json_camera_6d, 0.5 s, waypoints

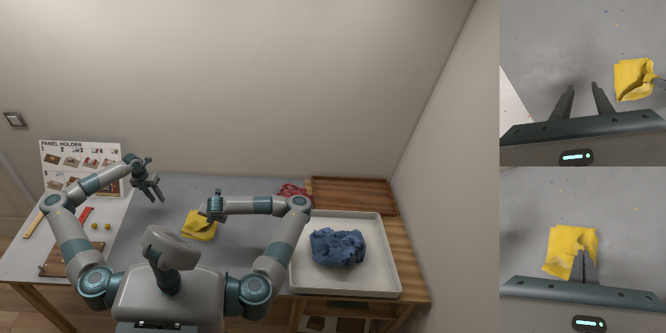R -190 261 1568, -20 38 90, 94 35 6, 2. L -458 164 1613, 24 70 67, 95 -4 -30, 44. Base. Camera 1349, 2 -71 -70
{"right": {"position": [-0.190, 0.261, 1.568], "rotation": [0.291, -0.857, 0.426, 0.937, 0.346, 0.056], "gripper": 0.002}, "left": {"position": [-0.458, 0.164, 1.613], "rotation": [0.179, -0.714, 0.677, 0.953, -0.044, -0.299], "gripper": 0.044}, "base": [0.000, 0.000, 0.000]}

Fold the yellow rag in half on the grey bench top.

{"right": {"position": [-0.188, 0.263, 1.567], "rotation": [0.292, -0.858, 0.422, 0.935, 0.348, 0.062], "gripper": 0.000}, "left": {"position": [-0.448, 0.166, 1.614], "rotation": [0.180, -0.714, 0.677, 0.957, -0.033, -0.289], "gripper": 0.041}, "base": [0.000, 0.000, 0.000]}
